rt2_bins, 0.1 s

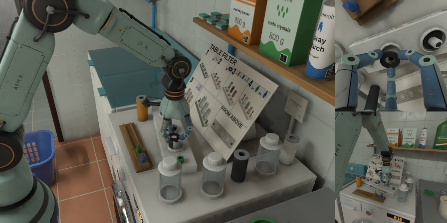R 449 2 85, -1 0 -100, 87 50 0, 33, tips 0 -27 146, 19 11 146, -21 12 147. Base. Camera 169 -694 659, 29 79 -54, 94 -35 0

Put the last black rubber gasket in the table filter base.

0 129 127 128 128 128 128 223 128 127 128 129 129 129 126 129 129 128 128 128
